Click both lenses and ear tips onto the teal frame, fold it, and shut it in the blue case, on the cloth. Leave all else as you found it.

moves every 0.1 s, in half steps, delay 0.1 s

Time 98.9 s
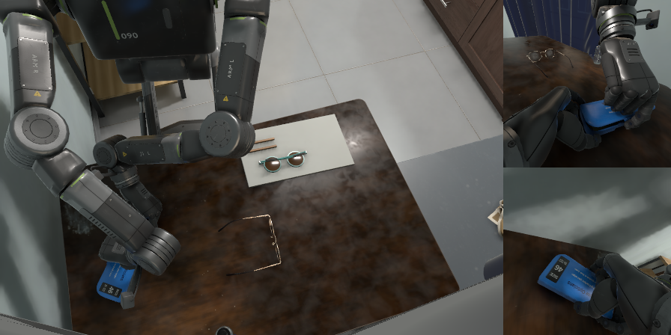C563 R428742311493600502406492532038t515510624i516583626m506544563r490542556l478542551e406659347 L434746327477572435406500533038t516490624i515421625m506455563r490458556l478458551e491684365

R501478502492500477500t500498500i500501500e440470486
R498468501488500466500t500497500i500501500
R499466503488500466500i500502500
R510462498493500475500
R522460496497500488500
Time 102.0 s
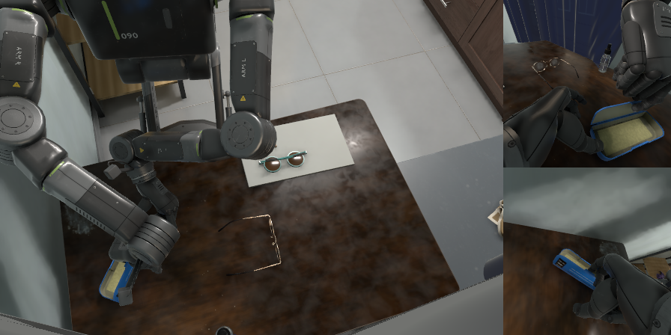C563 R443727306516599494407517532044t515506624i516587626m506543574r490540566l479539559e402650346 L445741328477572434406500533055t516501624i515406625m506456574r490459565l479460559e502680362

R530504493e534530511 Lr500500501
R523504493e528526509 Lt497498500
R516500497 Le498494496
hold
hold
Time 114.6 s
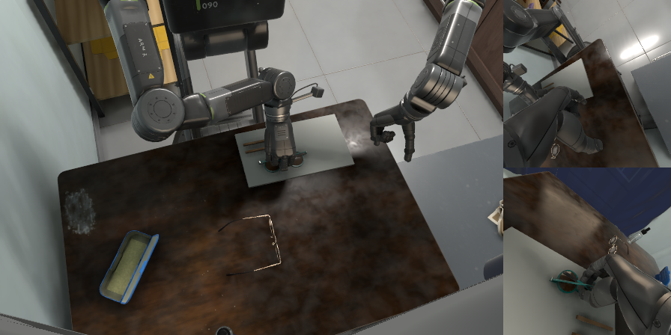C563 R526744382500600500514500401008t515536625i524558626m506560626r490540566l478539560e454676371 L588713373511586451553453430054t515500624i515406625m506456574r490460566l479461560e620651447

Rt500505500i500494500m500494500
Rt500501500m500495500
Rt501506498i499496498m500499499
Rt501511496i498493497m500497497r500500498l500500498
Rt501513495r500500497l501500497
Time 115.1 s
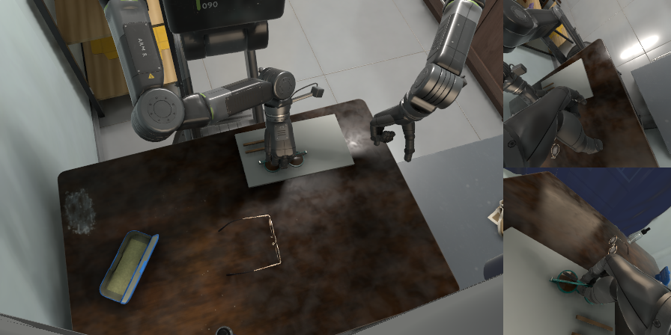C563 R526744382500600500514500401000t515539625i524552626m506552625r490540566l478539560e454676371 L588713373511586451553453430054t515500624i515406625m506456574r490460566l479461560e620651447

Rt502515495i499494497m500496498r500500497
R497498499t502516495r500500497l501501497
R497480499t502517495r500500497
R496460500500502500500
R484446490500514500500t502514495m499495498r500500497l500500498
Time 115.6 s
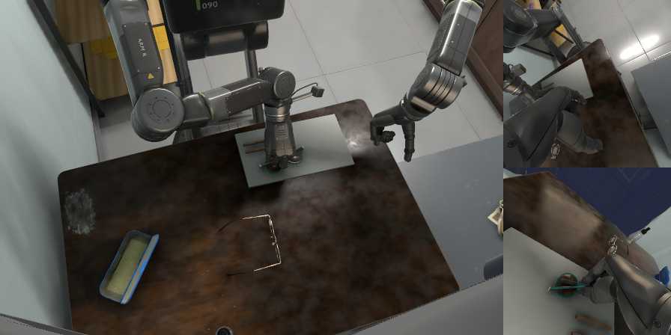C563 R526743382500600500514500401000t514541625i524548625m507551624r490540562l479540555e454675371 L588713373511586451553453430054t515500624i515406625m506456574r490460566l479461560e620651447

R467444478502528499500t503512496i499497499m499496498l500500498e486468484
R440446458501544497500r500501497l500500498e469456477
R417448442501554497500t503513496l500501498e453440471
R399456426503562496500e432448473
R393462422504566498500t503514495i498495498m500495498r499501499e429444476
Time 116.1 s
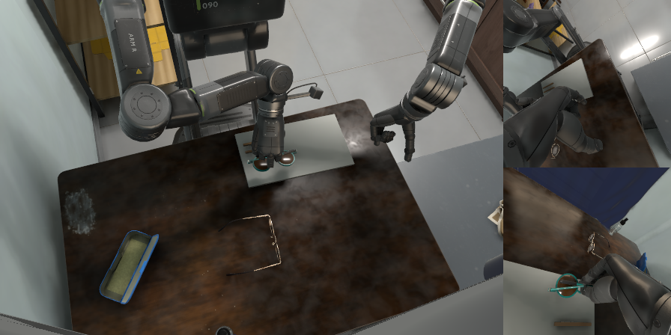C563 R516731375502600501488501401000t514541625i524549625m506551624r490541558l479541553e448666366 L588713373511586451553453430054t515500624i515406625m506456574r490460566l479461560e620651447

R390468422504570498500t503515494l500501499e426438480
R391470423504570498500t503514495r500501499e435418484
R393474422503570496500t503515495i498494498m499494497r500501499e436416491
R393476422503570496500e432434497
R393478424504570498500t503516494m499495498r500501499
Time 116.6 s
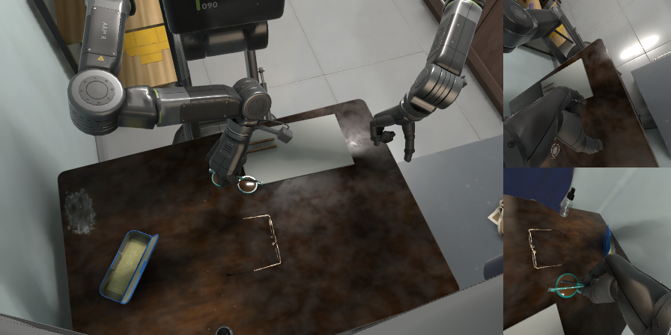C563 R491723356506600502437505422000t514541625i524548625m506551624r490542556l478542551e431650362 L588713373511586451553453430054t515500624i515406625m506456574r490460566l479461560e620651447

R392482425505570497500t503514495m500496498
R391484423504572498500t503511496i499495498m500497499
R391486423503570496500
R393488422503570496500
R390490422503570496500m500496498
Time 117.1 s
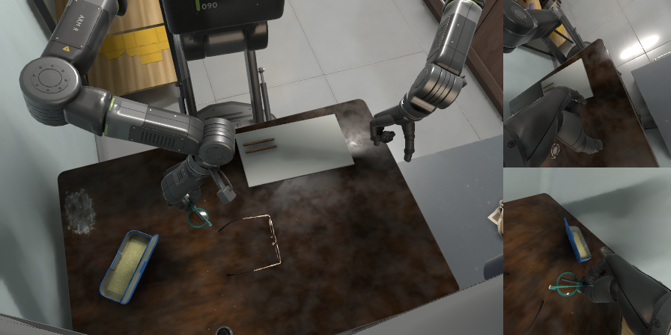C563 R465720338509600501405509471000t515542624i524549625m506551625r490543556l478542551e414646364 L588713373511586451553453430054t515500624i515406625m506456574r490460566l479461560e620651448

R390494422504570498500
R389498424504566498500t502512496i497494498
R398506429501560497500t502513495i497493497m499495497
R411512438501554497500t502515495i497492497m499494497
R431522453502544499500
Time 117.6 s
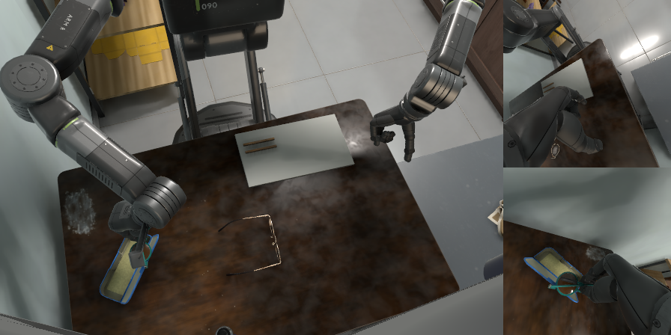C563 R440719319511599498404511526000t515542624i524549625m506551624r490543556l478542551e405648366 L588713373511586451553453430054t515500624i515406625m506456574r490460566l479461560e620651448

R452532468502536499500m500495498
R474548482500522500500
R488556493t503515494
R498556501498502501500
R499544503t503511496i498494498m499496498
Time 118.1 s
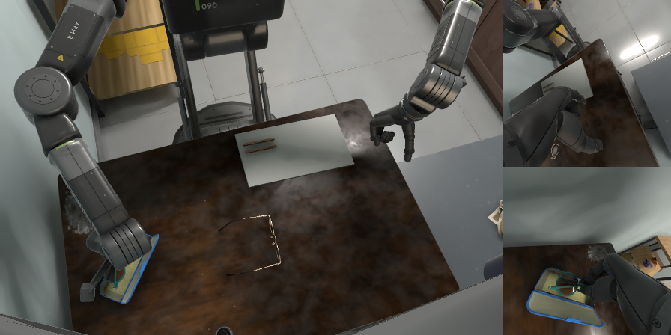C563 R429728311511599497414511550000t514543625i524549625m506551625r490543556l478542551e410655365 L588713373511586451553453430054t515500624i515406625m506456574r490460566l479461560e620651448

R499524503
hold
R498500501
hold
hold
R500500500500510500500
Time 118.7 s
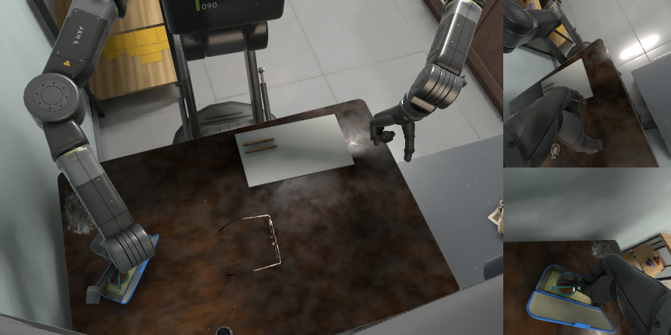C563 R429735311511599496414512550000t515542625i524549625m506551625r490543556l478542551e411658365 L588713373511586451553453430054t515500624i515406625m506456574r490460566l479461560e620651448

R500502500500520500500
R500504500500528500500
R500504500499526498500
R499512498499516498500
R498520501
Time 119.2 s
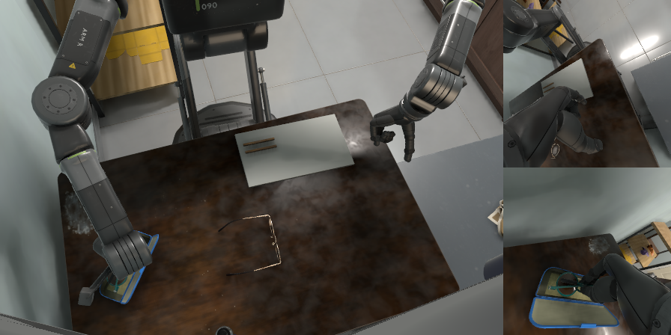C563 R429736311510599494423512563000t515542625i524549625m506551625r490543556l478542551e414660365 L588713373511586451553453430054t515500624i515406625m506456574r490460566l479461560e620651448

R498530501500502500500
R499532503
R498530501
R499524503
R501518502
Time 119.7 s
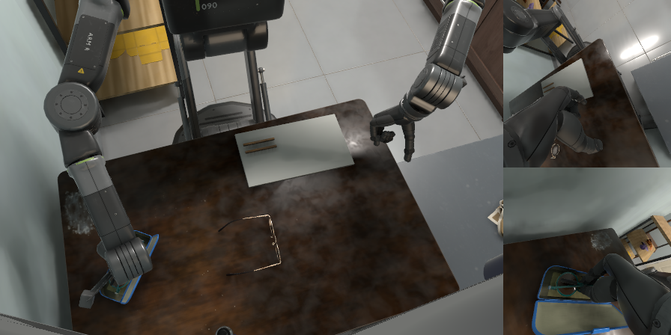C563 R429742310510599494425512565000t515542625i524549625m506551625r490543556l478542551e418664365 L588713373511586451553453430054t515500624i515406625m506456574r490460566l479461560e620651448

R498510501
R498504501
hold
hold
Rt502508497i499496498m500497498
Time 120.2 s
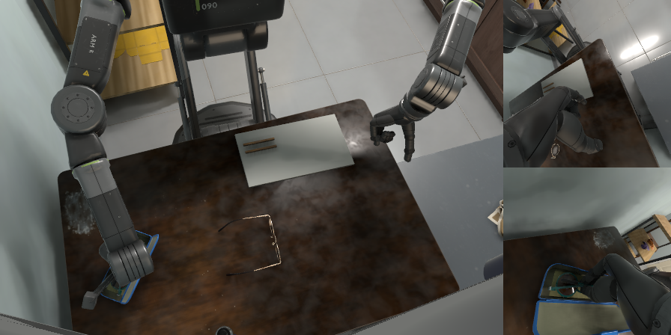C563 R429745310510599494425512565000t514542625i524549625m506551625r490543556l478542551e420666365 L588713373511586451553453430054t515500624i515406625m506456574r490460566l479461560e620651448

Rt501503499i500499499m500499499
Rt500499500i500501500m500501500
Ri500503501m500502500
Rt501499500i501504501m500502500
Rt501499500i501505501m500503500
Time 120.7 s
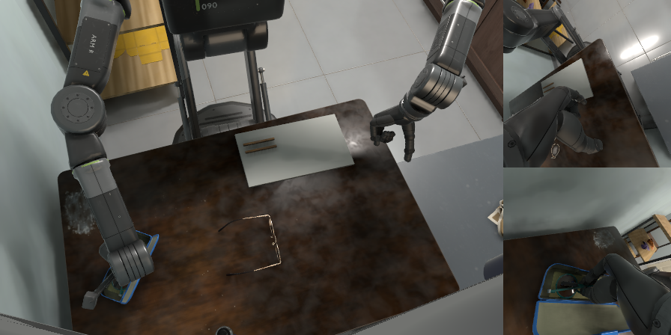C563 R429745310510599494425512565000t514539625i523548625m506552624r490543556l478542551e420666365 L588713373511586451553453430054t515500624i515406625m506456574r490460566l479461560e620651448

Rt501495499i501508501m500506500r500499501l500499501
Rt501495500i501511501m500509501r500499502l500500503
Rt501496500i500506499m500509501r500498506l500499504
Ri500507499m500507501r500499504l501498506
Ri500503499m501506501
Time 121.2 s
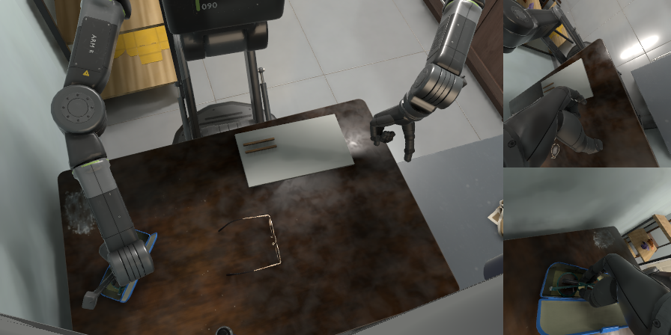C563 R429745310510599494425512565007t515536624i524556626m506559624r490541559l478542554e420666365 L588713373511586451553453430054t515500624i515406625m506456574r490460566l479461560e620651448

Rt500497500r500500502l500500502
R498500501500498500500l500500502
R498500501500488500500t500495501m501503502r500500502
R498498501500478500500m500502501r500499504l501499502
R498498501500470500500t499499500m500501500
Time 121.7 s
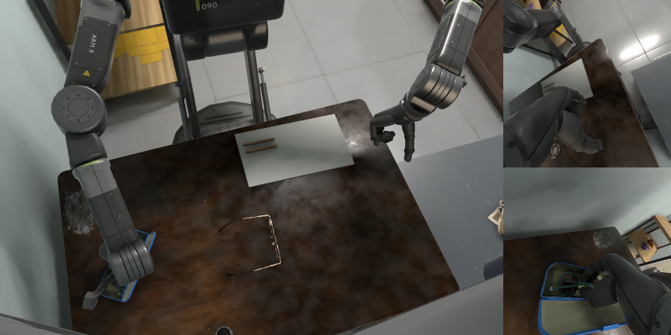C563 R429745310510599494424512564008t516538623i524559625m506562625r490541563l478540559e420666365 L588713373511586451553453430054t515500624i515406625m506456574r490460566l479461560e620651448

R498496501500472500500t499504499i500498500m500499500r500500501l500500499
R498494501499480498500t500509498i499496499m500497499r500500497l500500497
R498488501t500508498i499496499l501500497
R496478502t500494502i500502501m500499501r500500502l500500501
R499470503t499490502r500500502
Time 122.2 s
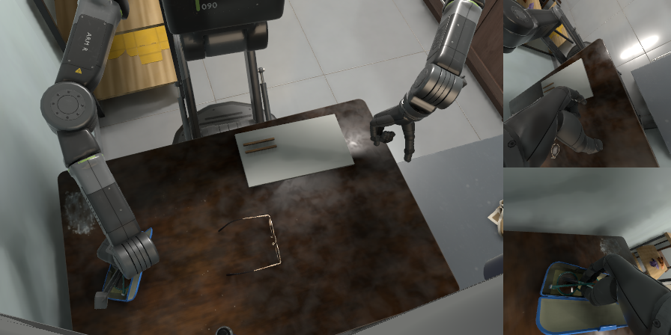C563 R429744310512599496413512549000t516543622i523556624m506559624r490540563l479539557e415664365 L588713373511586451553453430054t515500624i515406625m506456574r490460566l479461560e620651448

R499466503t499490502i501503501l500500502
R501466502t500497501r500500501
R498476501
Rt500501500
hold
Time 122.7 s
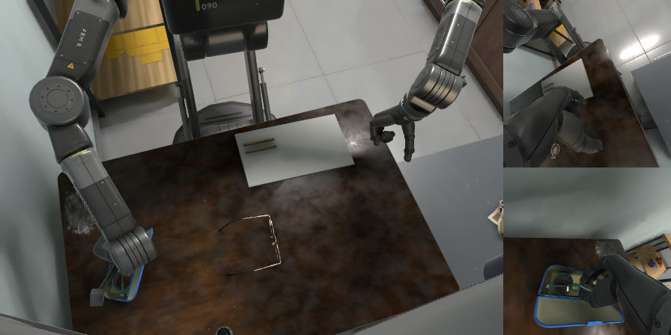C563 R429738310512599496413512549011t515534625i524559626m506559626r490540566l479539559e412660365 L588713373511586451553453430054t515500624i515406625m506456574r490460566l479461560e620651448

hold
R501496502500488500500
R499496503500474500500
R496496502500466500500
R492496502500464500500
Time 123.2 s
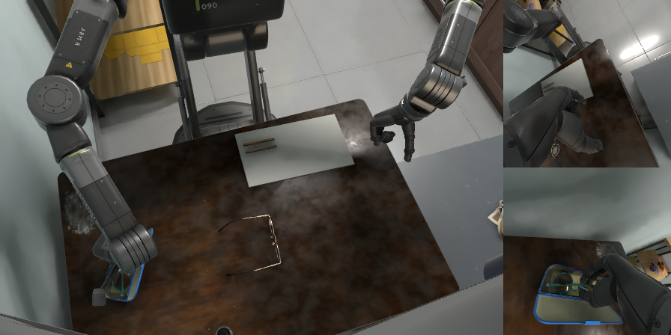C563 R429737310512599497410512542010t515534625i524559626m506559626r490540566l479539559e411659365 L588713373511586451553453430054t515500624i515406625m506456574r490460566l479461560e620651448

R492496502500464500500
R492496502500468500500
R495498503500478500500
hold
hold
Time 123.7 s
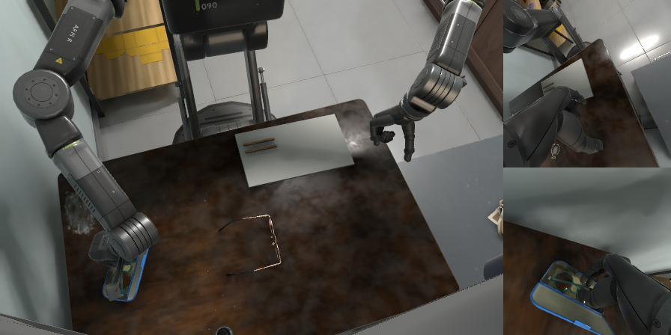C563 R428737311512599501402512517010t515534625i524559626m506559626r490540566l479539559e406657366 L588713373511586451553453430054t515500624i515406625m506456574r490460566l479461560e620651448

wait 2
Rt500503500i500496500m500497500
Rt500506500i500494500m500494500
Ri500494500
Rt500506500i500494500m500494500
Rt500504499i499498499m500498499
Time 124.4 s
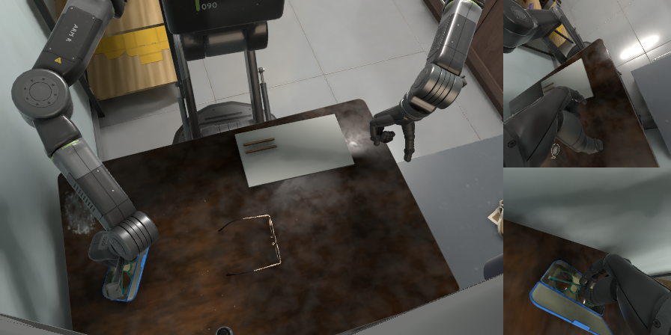C563 R428737311512599501402512516001t515539625i524554626m507555626r490540566l479539559e406657366 L588713373511586451553453430054t515500624i515406625m506456574r490460566l479461560e620651448

R498504501t501510496i498495498m499495497r500501498l500500498
R498508501t502516493i498493496m499493495r500500497
R499512503t502515494i499497498l501500497
R499512503t502511496i500499498m500494497r500500497
R498512501t501510496i499498498r500500497l501501498
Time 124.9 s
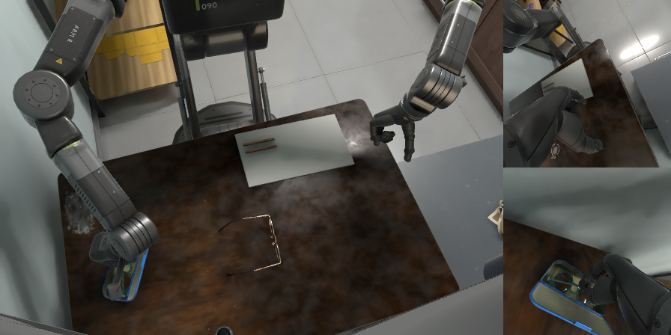C563 R428738311512599501402512516000t515541624i523551625m506554625r491540564l479539557e406657366 L588713373511586451553453430054t515500624i515406625m506456574r490460566l479461560e620651448

R498512501i499496498l500500498
R498512501m499493496r499500497l500500498
R499512503
Ri499496499r500501497l500501498
hold
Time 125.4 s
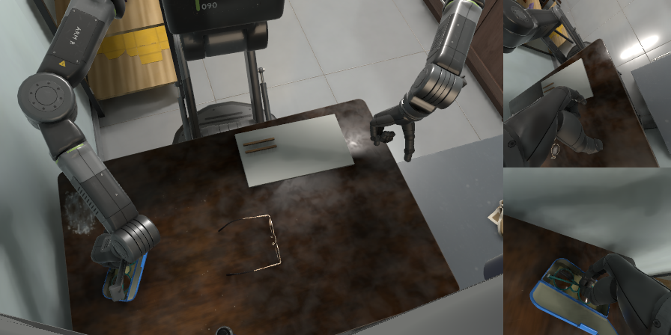C563 R428742311512599501402512516000t515541624i523552625m507554625r490540560l479540554e407659366 L588713373511586451553453430054t515500624i515406625m506456574r490460566l479461560e620651448

R498500501
Rr499501498l500501498
hold
hold
Rr500502499
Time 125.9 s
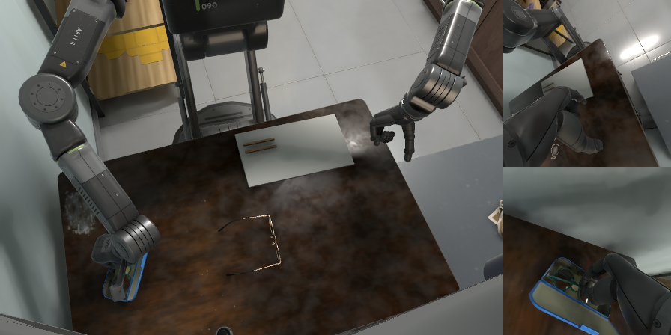C563 R428742311512599500402512516000t515541624i523552625m506554625r490541556l478541551e407660366 L588713373511586451553453430054t515500624i515406625m506456574r490460566l479461560e620651448

hold
R501502502t501505499i500498499m500498500r500501500l500500501
R501504502t501505498m500498499r500500501
R499506503t501507498i499496499m500497499r500500502
Rt501504499i499498499m500498499r500500502l501499501
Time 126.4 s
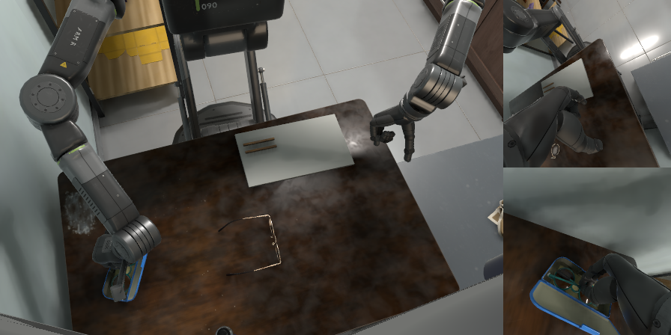C563 R428743311512599501402512516000t515543623i524551625m506552624r490543556l478542551e408660366 L588713373511586451553453430054t515500624i515406625m506456574r490460566l479461560e620651448

R499502503t501503499r500499502l501499502
Rt501504499r500499502l501499502
Rr500499502l500500502
hold
R499496503r500500501l500500501
R499478503t501501500i500499500m499500500r500500502l501500502
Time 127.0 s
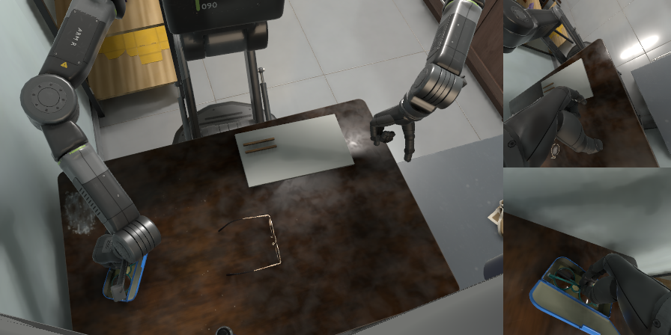C563 R428743311512599501402512516000t515543623i523552625m507552624r490541560l478540554e408660366 L588713373511586451553453430054t515500624i515406625m506456574r490460566l479461560e620651448

R503452501499496503500t500497500i500502500m500502500r500499504l500500502
R516424497501488511500t500494501i500504501m500504501r500499505l500500503e506454493
R531408496504478518500i500504500r500499503
R557404495506466526500r500500502
R574412492507460530500l500499501
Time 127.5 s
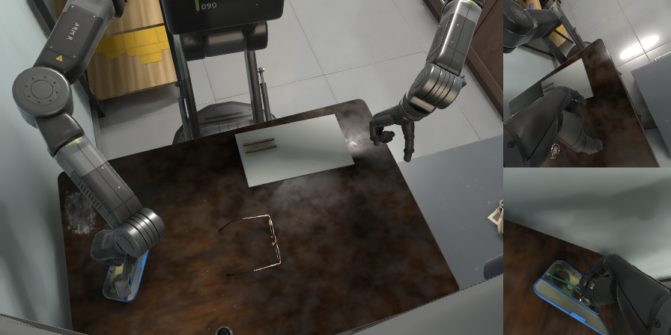C563 R430731310506600502401506509002t515539624i524555625m506556625r490540565l478540558e408653365 L588713373511586451553453430054t515500624i515406625m506456574r490460566l479461560e620651448

R582440492507460530500
R578472492507464528500
R573514494507464528500l501500501
R559542494506468526500
R539558499503472521500
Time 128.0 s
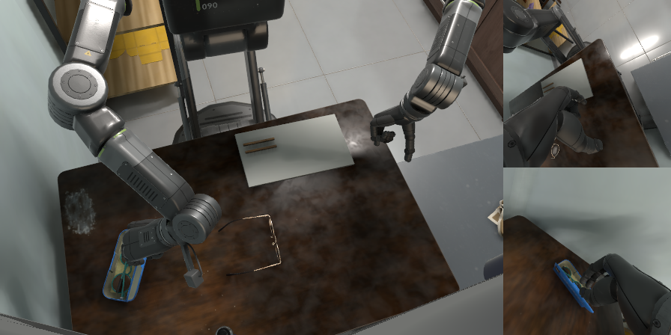C563 R448720308481598506404483477004t515537624i524556625m506556625r490540566l478539559e427648362 L588713373511586451553453430054t515500624i515406625m506456574r490460566l479461560e620651448

R518554500502480514500
R503534501
R498514501499496503500
hold
hold
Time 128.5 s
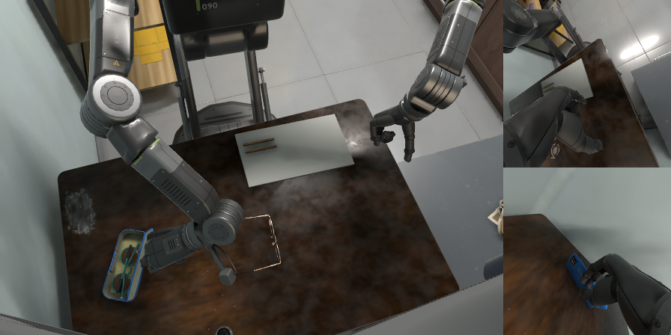C563 R453730308469595505411473463004t515537624i524556625m506556625r490540566l479539560e438655362 L588713373511586451553453430054t515500624i515406625m506456574r490460566l479461560e620651448

R496500502
R487512502
R475522503
R461510505
R451488508
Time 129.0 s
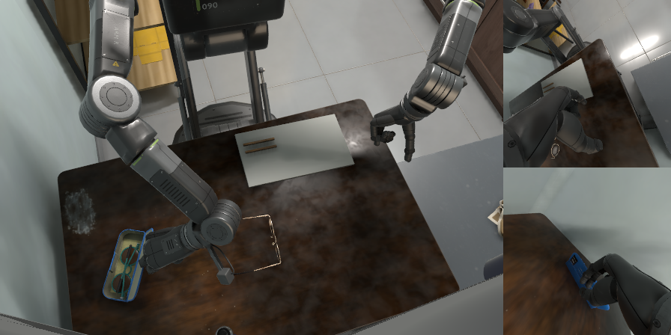C563 R451732308469595504411473463004t515537624i524556625m506556625r490540566l479539560e436657362 L588713373511586451553453430054t515500624i515406625m506456574r490460566l479461560e620651448

R444474509
R439476511
R437488512502500499500
R436502510
R440516509
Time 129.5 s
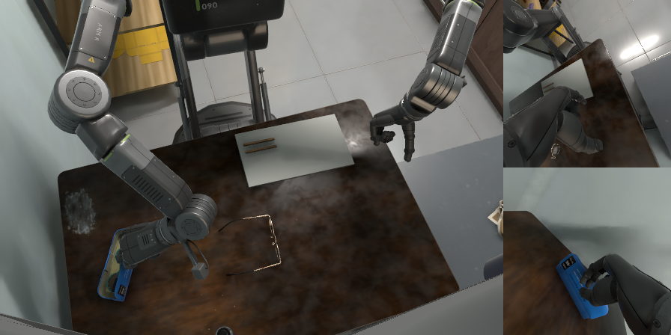C563 R438729310469595504411473463004t515537624i524556625m506556625r490540566l479539560e423651362 L588713373511586451553453430054t515500624i515406625m506456574r490460566l479461560e620651448

R444524509
R456528510
R466526507
R480516505
R492506502
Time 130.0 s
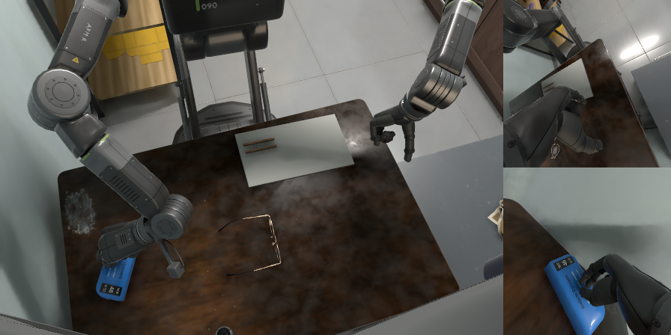C563 R426734312469595505411473463004t515537624i524556625m506556625r490540566l479539560e415653364 L588713373511586451553453430054t515500624i515406625m506456574r490460566l479461560e620651448

hold
hold
hold
R496502502
R493506503
